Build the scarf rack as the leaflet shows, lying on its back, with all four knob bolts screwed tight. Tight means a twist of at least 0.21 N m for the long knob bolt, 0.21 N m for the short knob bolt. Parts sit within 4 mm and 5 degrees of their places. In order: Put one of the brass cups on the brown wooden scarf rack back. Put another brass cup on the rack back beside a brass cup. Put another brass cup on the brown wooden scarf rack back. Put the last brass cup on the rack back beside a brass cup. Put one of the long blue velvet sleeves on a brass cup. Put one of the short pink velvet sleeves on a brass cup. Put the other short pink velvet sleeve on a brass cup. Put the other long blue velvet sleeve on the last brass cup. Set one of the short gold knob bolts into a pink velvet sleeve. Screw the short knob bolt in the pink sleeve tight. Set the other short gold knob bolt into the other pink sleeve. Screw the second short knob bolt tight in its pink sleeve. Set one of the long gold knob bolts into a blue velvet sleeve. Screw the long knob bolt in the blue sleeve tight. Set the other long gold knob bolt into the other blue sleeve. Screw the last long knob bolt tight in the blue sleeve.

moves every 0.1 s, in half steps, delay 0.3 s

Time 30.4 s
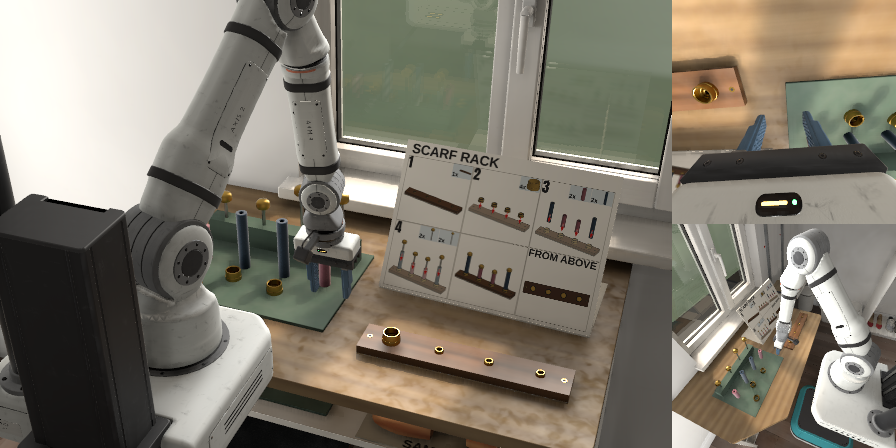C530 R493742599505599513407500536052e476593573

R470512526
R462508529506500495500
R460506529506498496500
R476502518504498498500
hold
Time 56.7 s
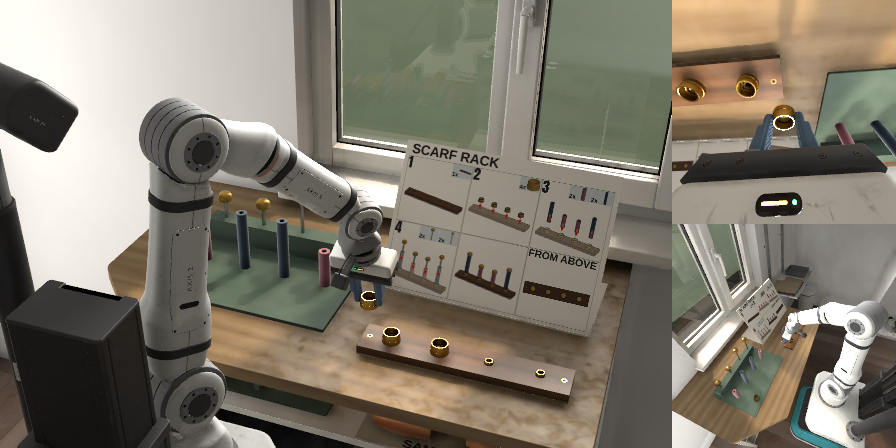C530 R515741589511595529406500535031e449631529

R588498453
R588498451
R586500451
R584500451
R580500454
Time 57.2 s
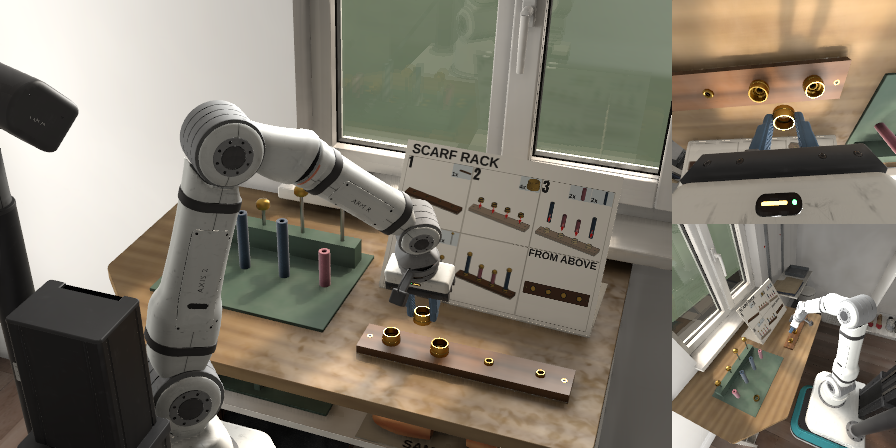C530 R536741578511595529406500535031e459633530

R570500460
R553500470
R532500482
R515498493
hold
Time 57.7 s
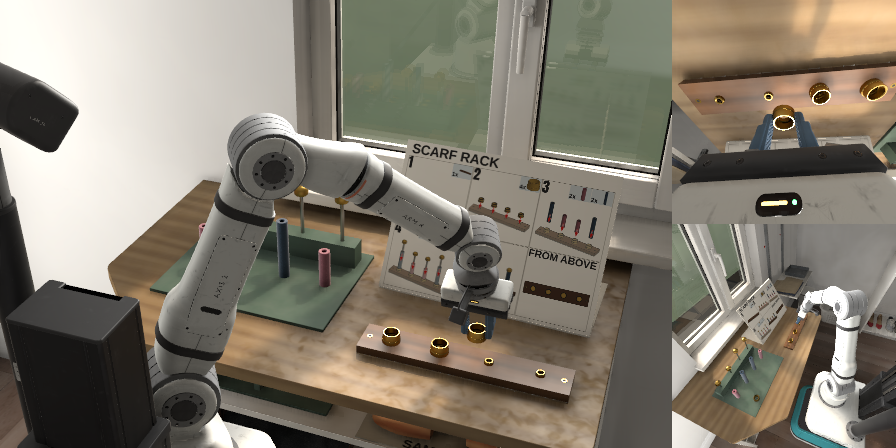C530 R560741564511595529406500535031e476638529

R500498500
hold
R500500500
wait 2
R498510500
R498520502
R498534502
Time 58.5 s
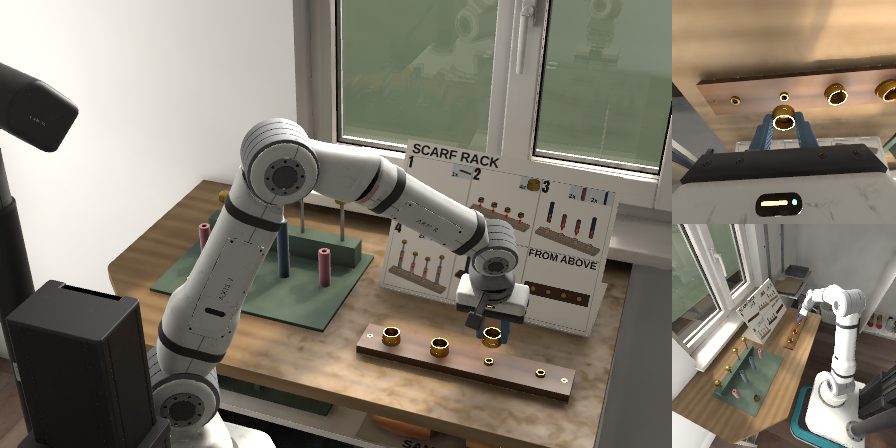C530 R563741563511595529407500536031e477639529

R498542502
R500534502
R500518502
R498506500
hold
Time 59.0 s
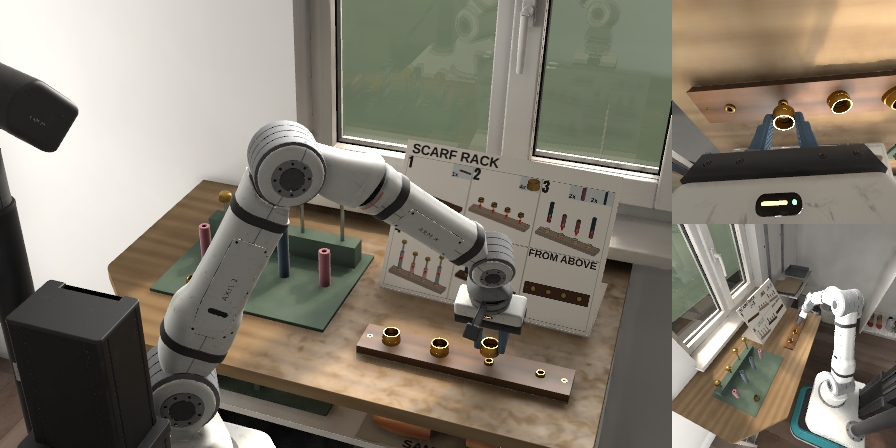C530 R562749563511595529407500536031e481641530

hold
R500500500
R500502500
R500504500
R500504500
R500504498
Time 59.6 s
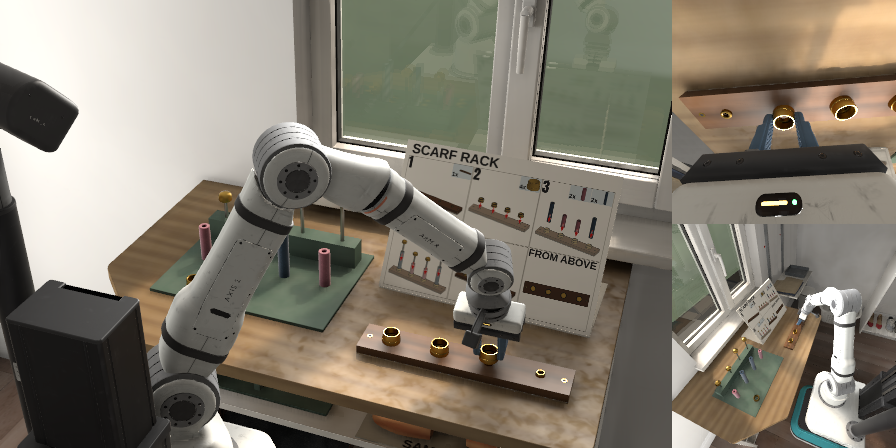C530 R562750563511595529407500536031e481641530

R498504498
R498506500
R500506500
R500506500
R500498500
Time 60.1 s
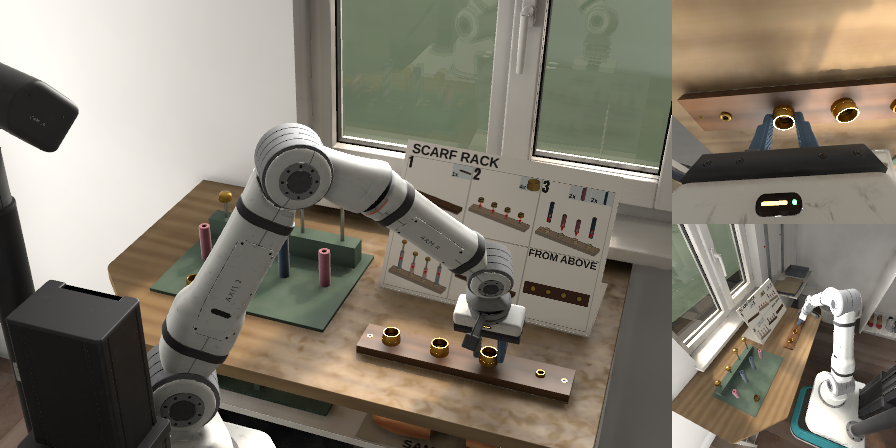C530 R562752563511595529407500536031e482641530

hold
hold
R500500500
hold
hold
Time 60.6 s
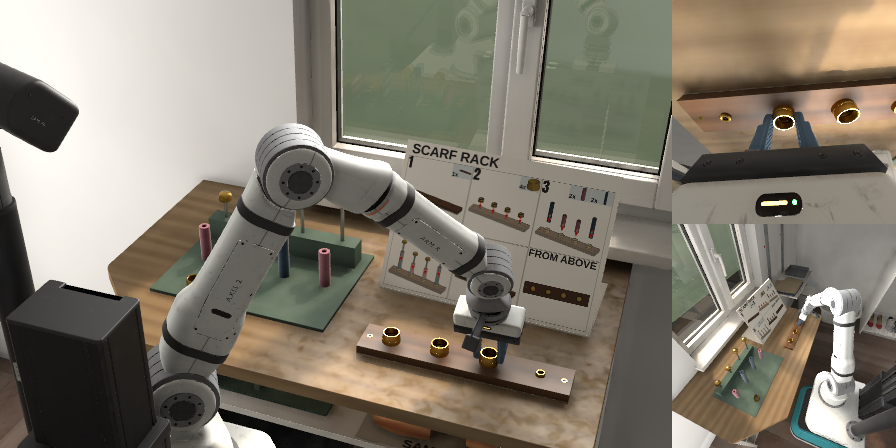C530 R562752563511595529407500536031e482641530

hold
R498500500
R498502498
hold
R498504500
R498506500
hold
R498506502
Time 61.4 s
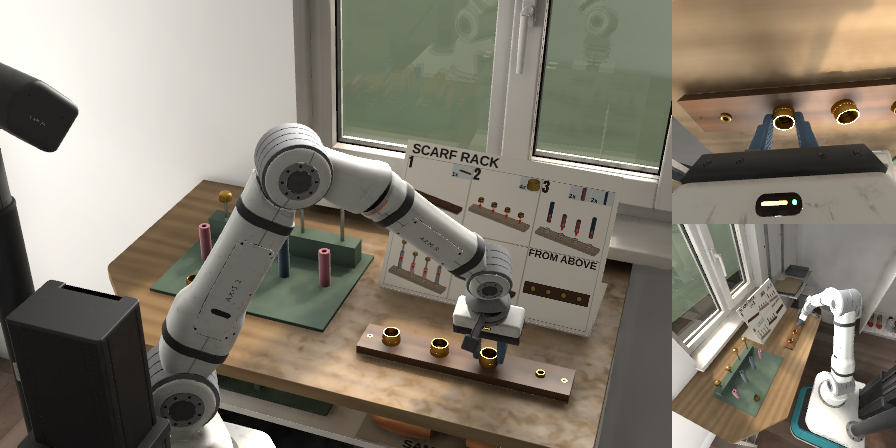C530 R562752563511595529407500536031e482641530

R500500500500500500500
hold
hold
hold
hold
hold
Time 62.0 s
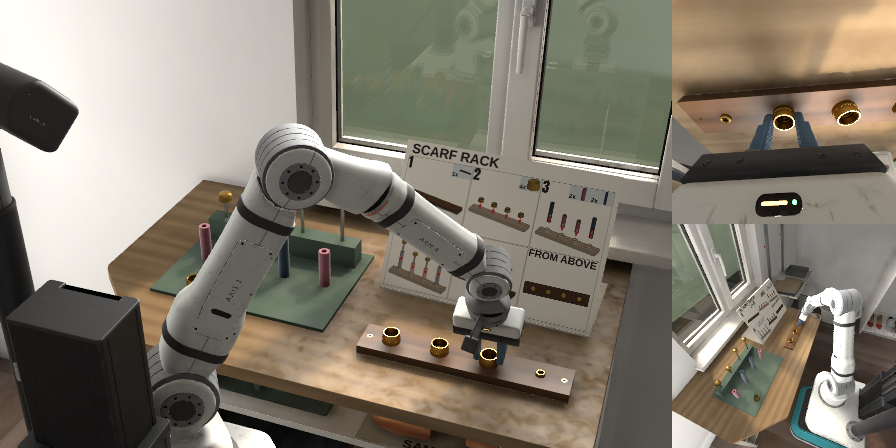C530 R562752563512595529407501536030e482641530

R498500502500500502522
hold
hold
hold
hold
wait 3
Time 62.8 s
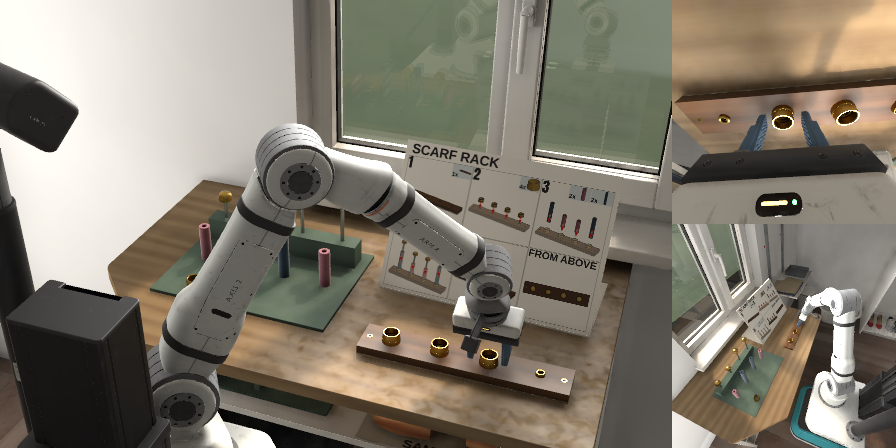C530 R562752563511595529407500536052e482642530

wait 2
R498480496
R495458492
R480446494
R463446505498500500500
R440464521496498502500
R421484536494500504500
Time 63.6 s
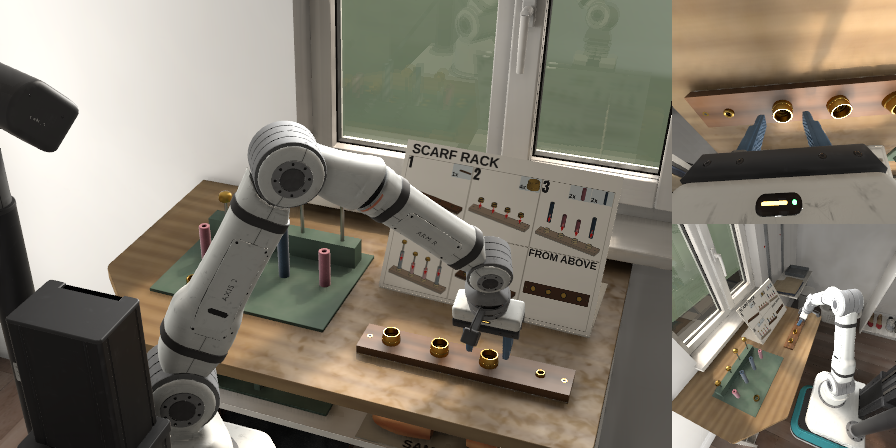C530 R560745562511595529407500536052e477639529

R414498541494500504500
R412500541494500502500
R412500541496500502500
R414500543496500504500
R414500543494500504500
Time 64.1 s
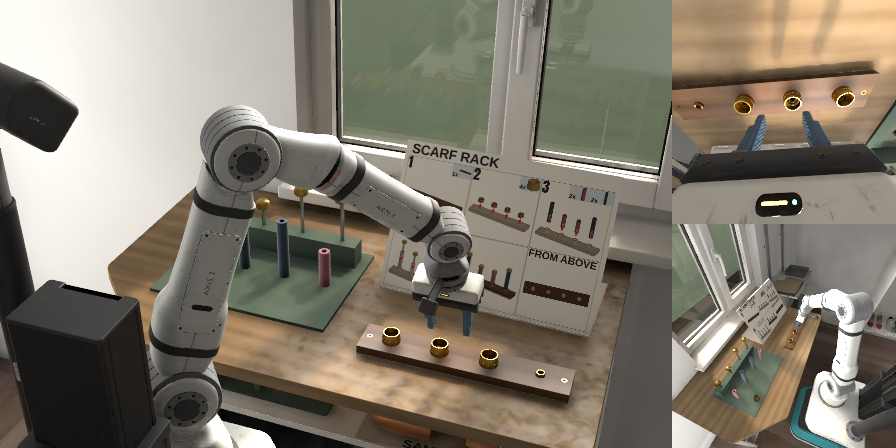C530 R542740570510597524407500536052e464634529

R414502545494500504500
R412502547496498504500
R414502547496498504500
R412502547494500504500
R410502547494500504500
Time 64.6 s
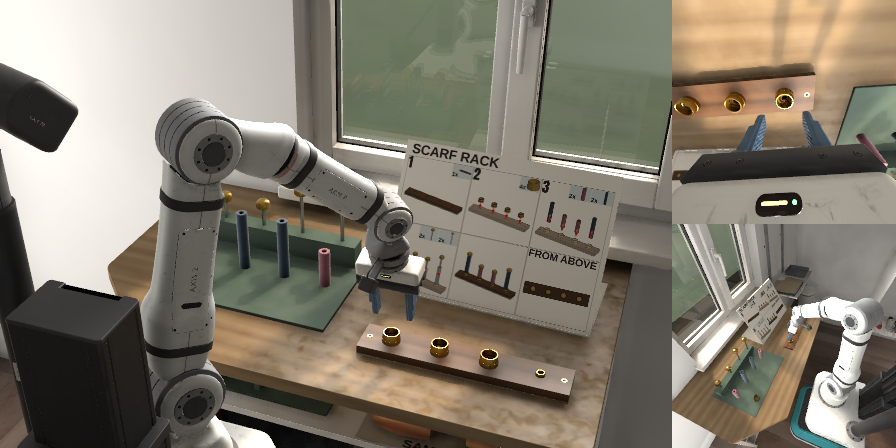C530 R519741581508598519407501536052e450631529

R408500545496500504500
R408500545496500504500
R410500545496500504500
R412500547496500504500
R412500545494500504500
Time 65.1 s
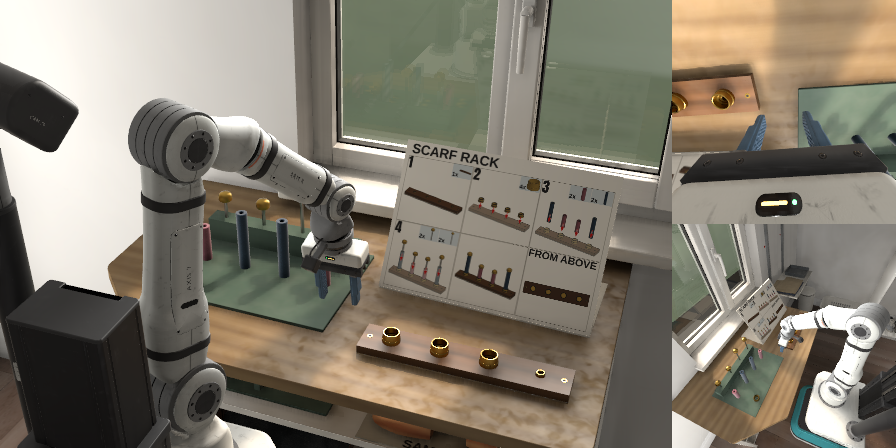C530 R494741594506599514407501536052e442630527

R410500547494500504500
R410498549496498506500
R410498549496498506500
R410500547494500504500
R412502547494500504500
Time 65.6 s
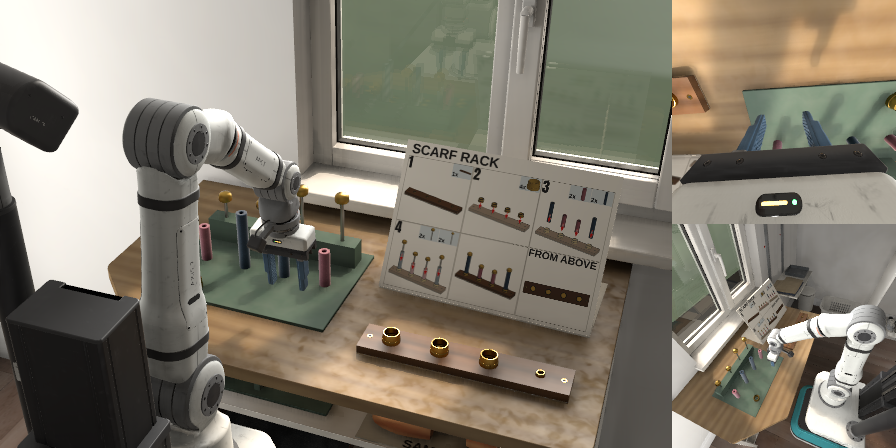C530 R468741607504600508406501535052e439630531

R414502547496500504500
R414502547496500504500
R412504545496500506500
R414510543496500506500
R427524536
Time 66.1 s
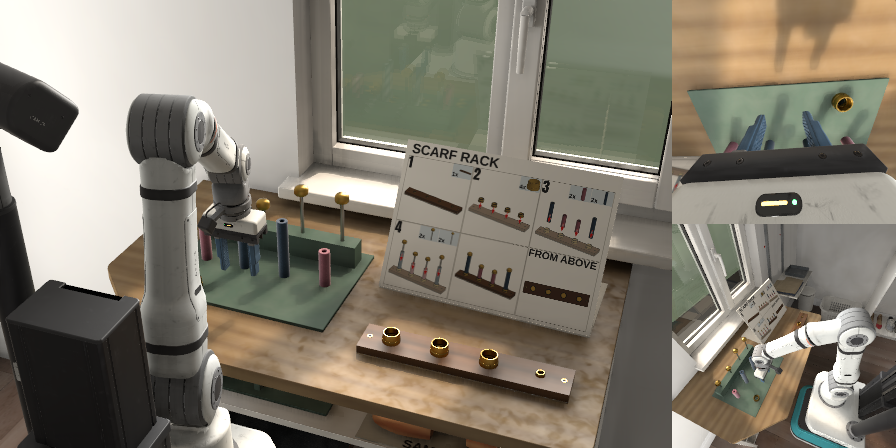C530 R444741619502600502406501535052e437632541

R439534529
R456530519
R471520512
R485510507
hold
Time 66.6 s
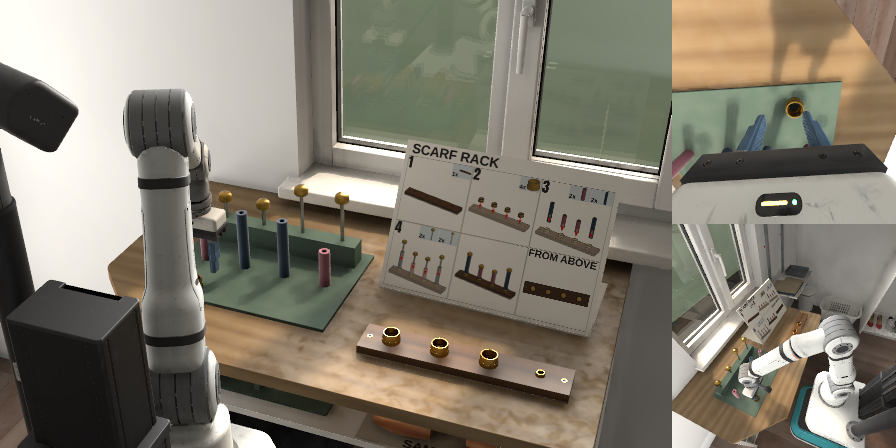C530 R426748628500600500406500535052e433635552

R500500500500500500500
hold
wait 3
R500506500
R498516500
R498528498
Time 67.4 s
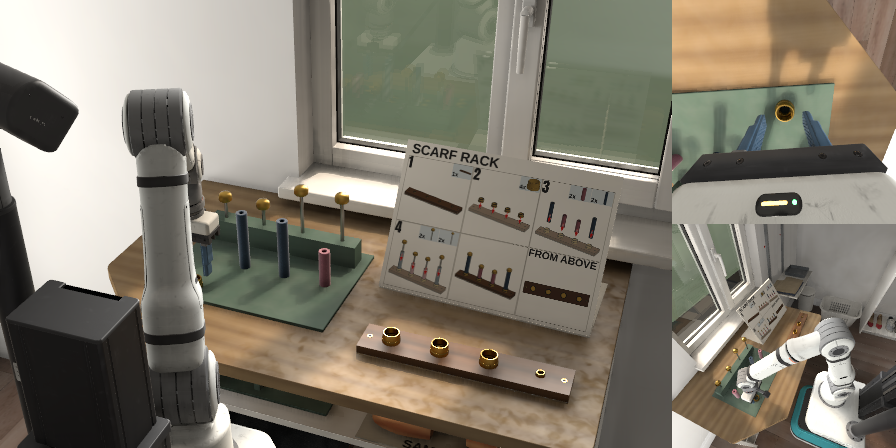C530 R424749629500600500406500535052e432635554

R500532498
R500526500
R500514500
R498506500
hold
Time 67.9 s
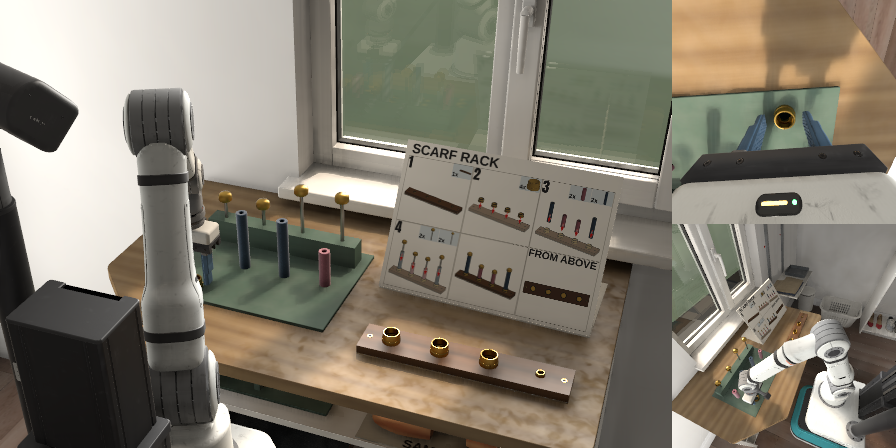C530 R424755629500600500406500535052e432637557

R500500500
hold
R500500500500500500460
R500500500500500500460
R500500500500500500460
hold
R500500500500500500460
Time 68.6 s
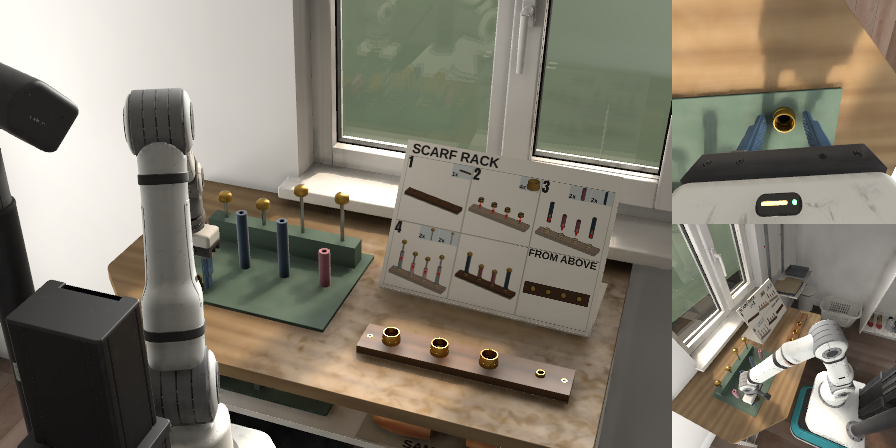C530 R424756629500600500406500535052e431637558

R500498500500500500466
hold
hold
R500500500
hold
hold
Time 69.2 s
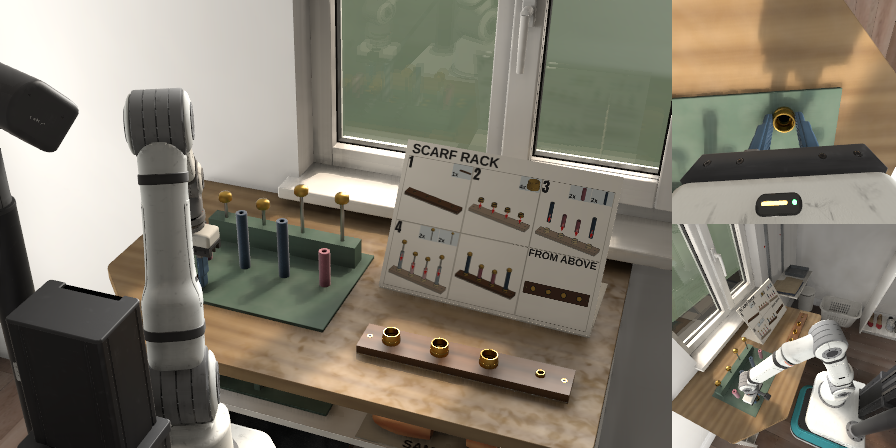C530 R424756629500600500406500535031e431637558

hold
R500478498
R500458498
R511440493
R525438488
R552454476
R575476468
R585490463
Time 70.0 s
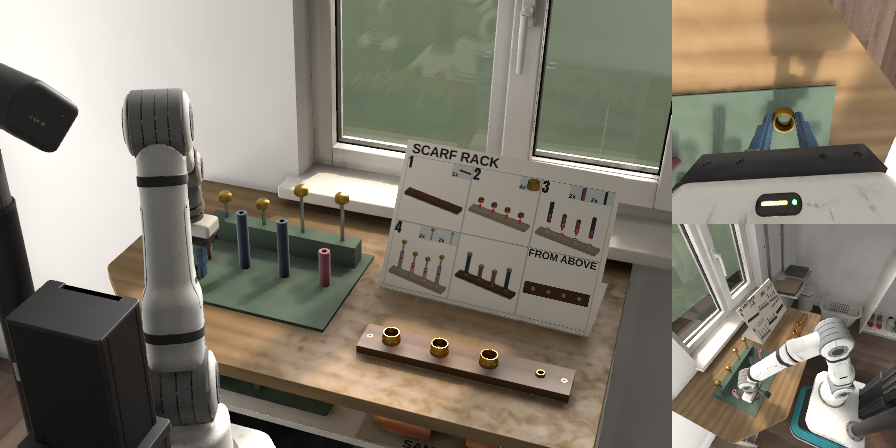C530 R425747628500600500406500535031e433634550

R588494459
R588494457
R590496457
R590498457
R590496457
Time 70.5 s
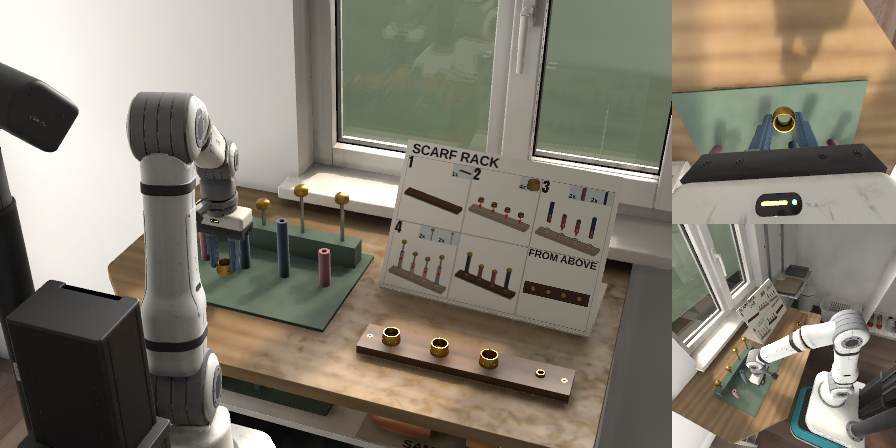C530 R446741618499600500406499535031e438631540

R592496457
R594494459
R591494461
R590494459
R592494459
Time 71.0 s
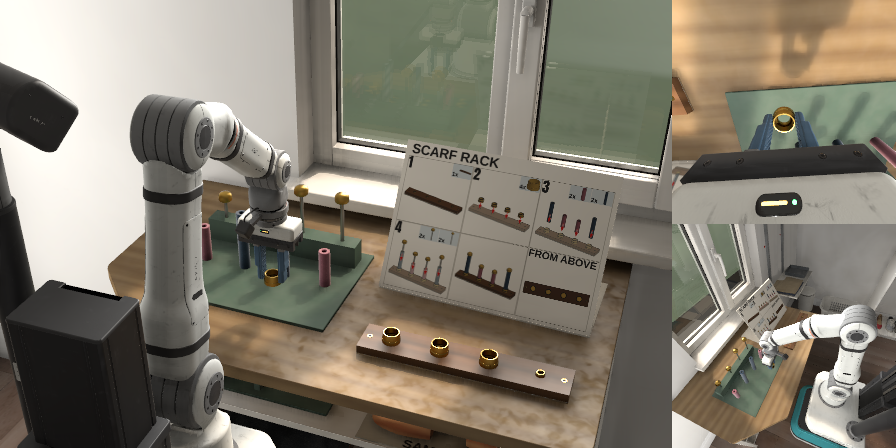C530 R468741608499600500406499535031e441631535

R594494459
R594496459
R592496457
R590496457
R590496457
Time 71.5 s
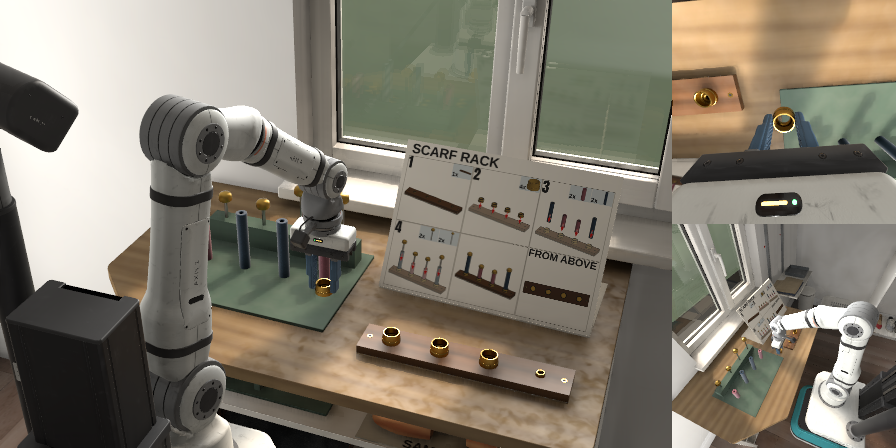C530 R494739596499600500406499535031e447631534

R592496457
R596496458
R596496458
R596496460
R592496457
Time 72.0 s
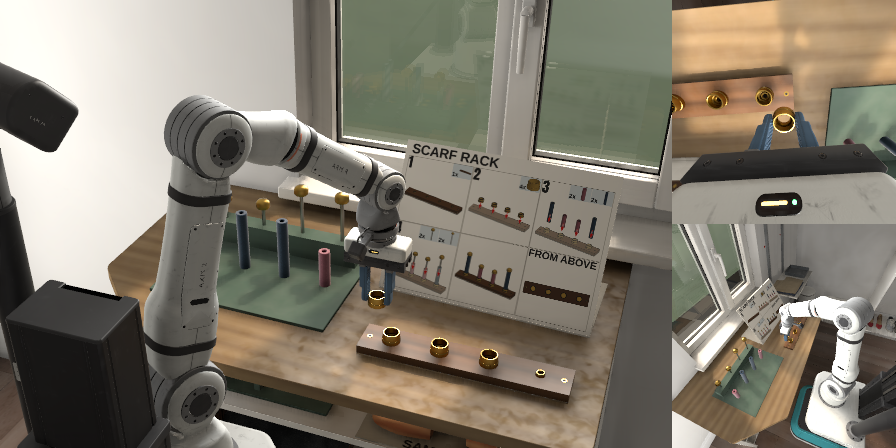C530 R519738584499600500406499535031e456633535

R590498457
R590498457
R592498457
R592496457
R590496457
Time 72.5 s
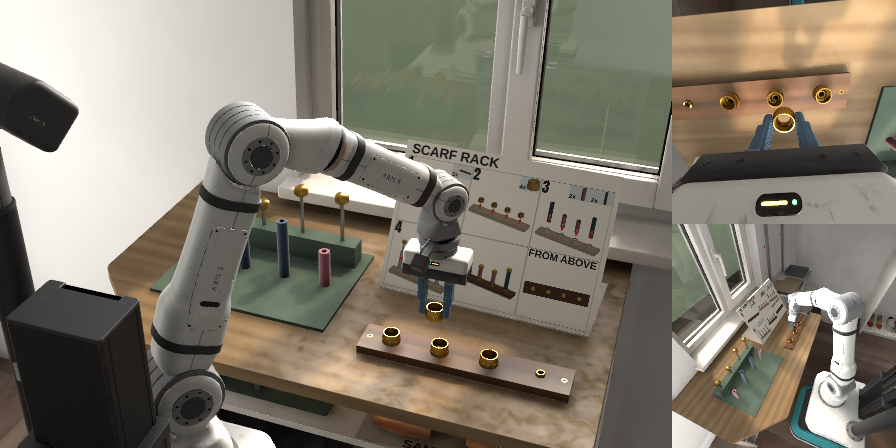C530 R543737573499600500406499535031e470637536

R590496457
R590496459
R583496463
R573496466
R552496474
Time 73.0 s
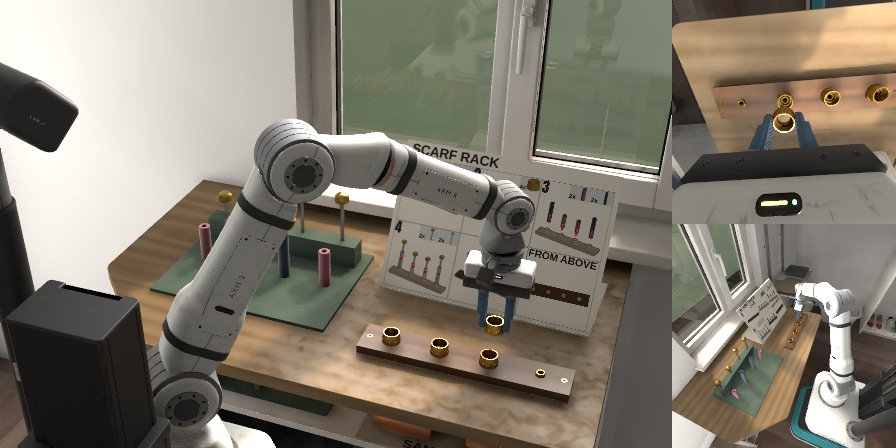C530 R568736561499600500406499535031e487645535

R534498483
R515498493
hold
hold
R500500500
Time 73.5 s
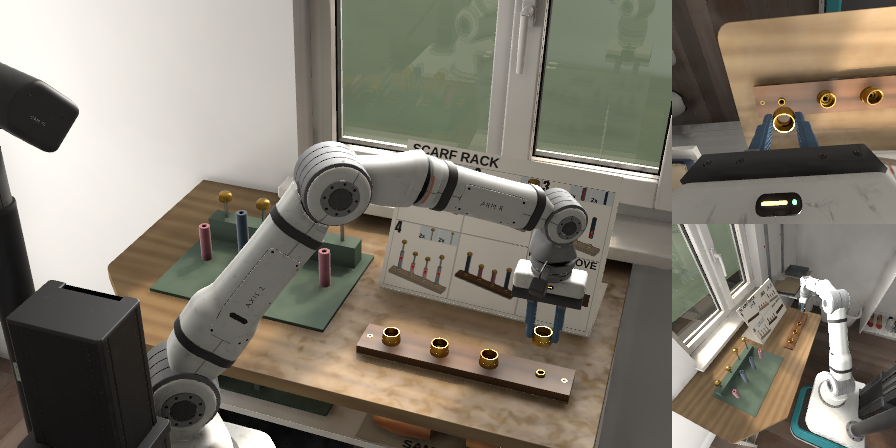C530 R582735554500600500406500535031e496651534

hold
hold
hold
R498508500
R498520500
R498536502
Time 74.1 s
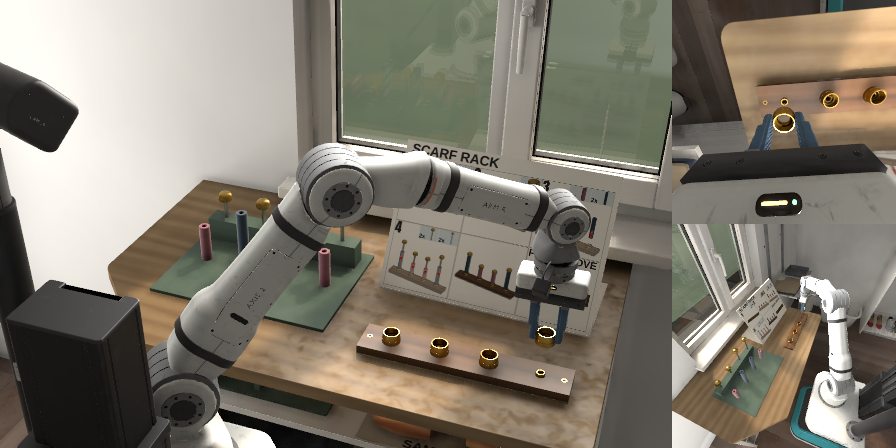C530 R583735554500600500406500535031e496651534

R500546504
R502550502
R502548500
R500534500
R500520502
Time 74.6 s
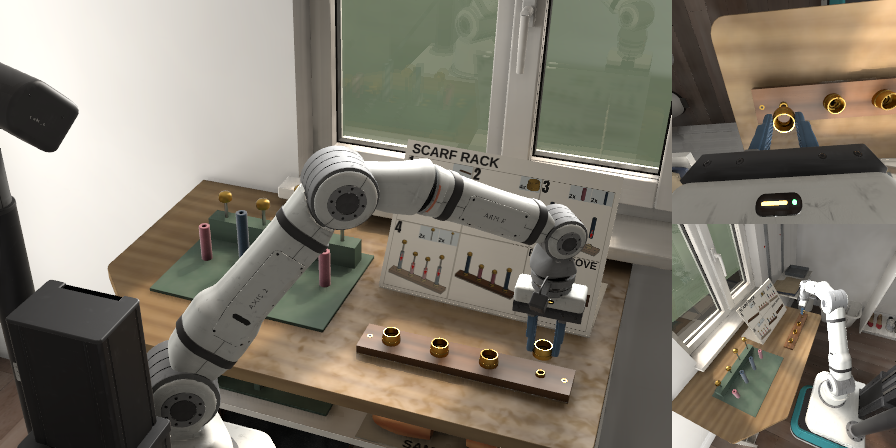C530 R583745555500600500406500535031e498653535

hold
R500502500
hold
hold
hold
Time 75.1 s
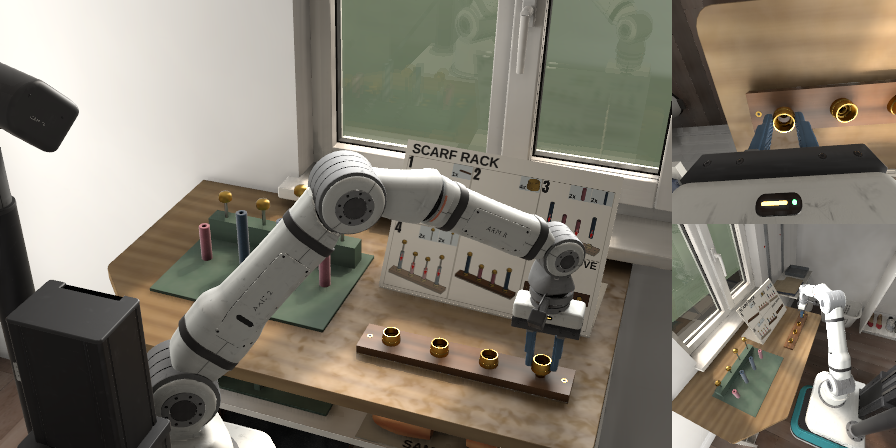C530 R583750555500600500406500535031e500655535

R498500500
R498504500
R500506500
R500506498
R500504498
R498504498
R500506500
R500506500
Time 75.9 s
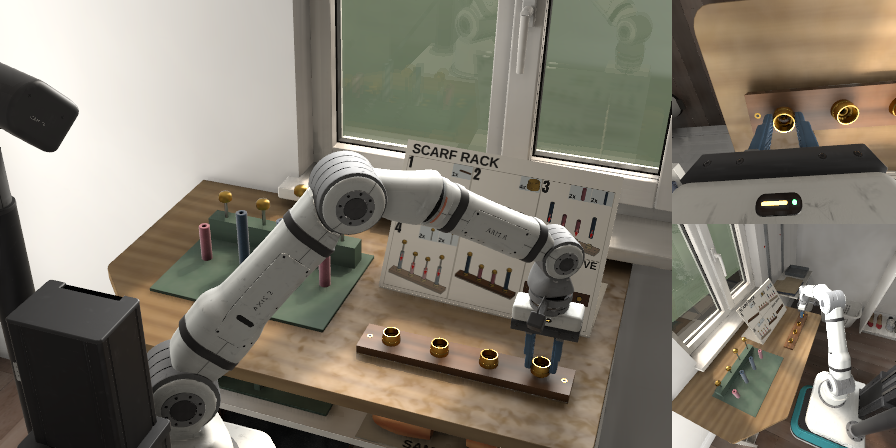C530 R583752555500600500406500535031e500655535

R500506500
R498504500
R498504500
R498506500
R500500500500500500500
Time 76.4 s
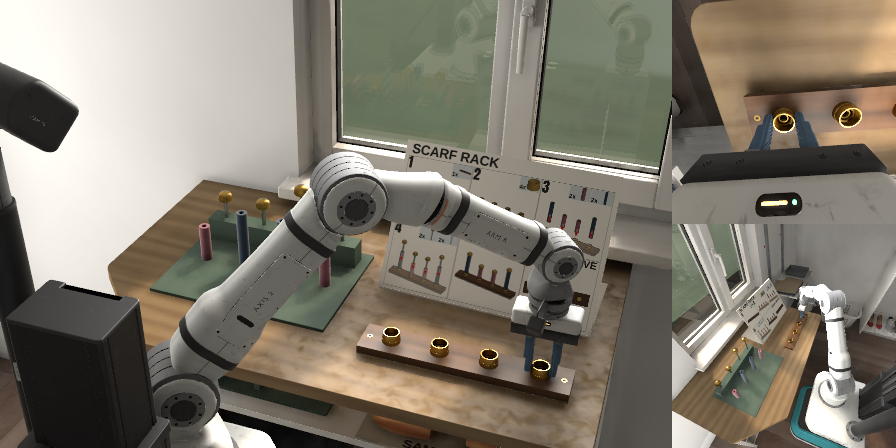C530 R583753555500600500406500535031e501655535

hold
hold
hold
hold
hold
R500500500500500500517
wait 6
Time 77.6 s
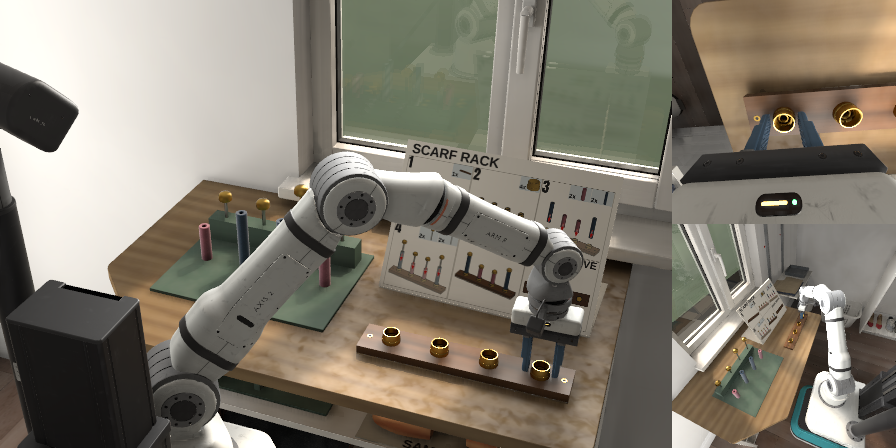C530 R583753555500600500406500535048e501655535

hold
R498478500
R498456500
R490436505
R481430512
R459444531
R440464547
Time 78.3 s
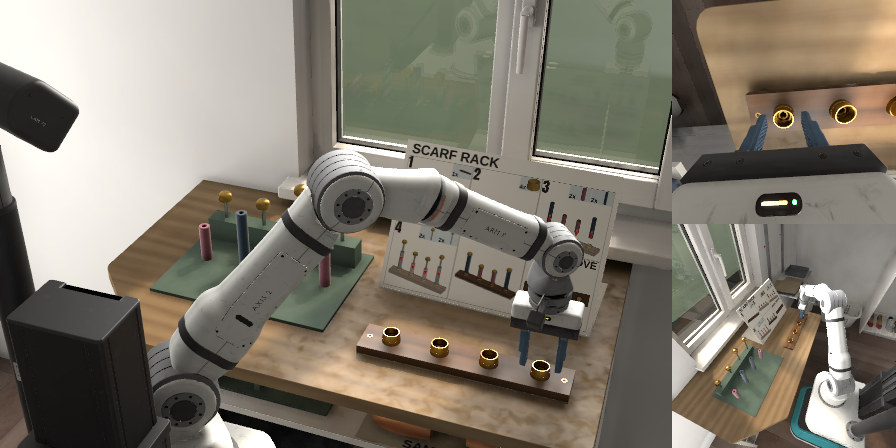C530 R582747555500600500406500535048e497652535

R427478556
R421482558500500502500
R421484560
R425484560
R423486558
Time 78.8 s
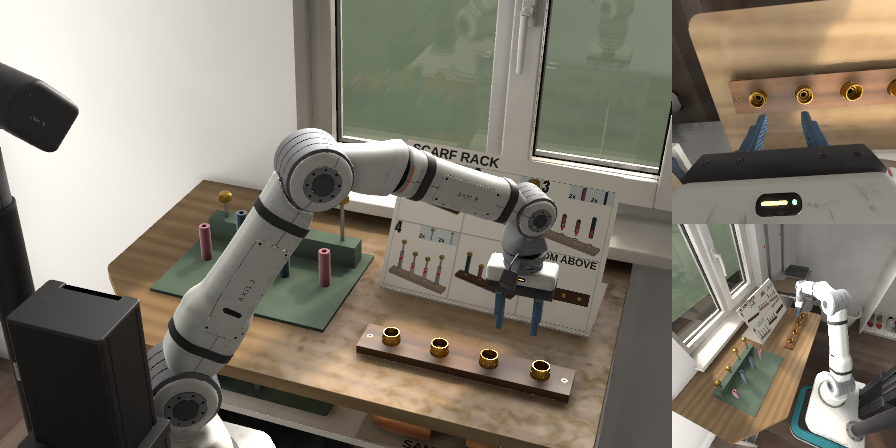C530 R570736564501600500406501535048e487645537

R421486556
R421484556
R421482556
R419486558
R417488557
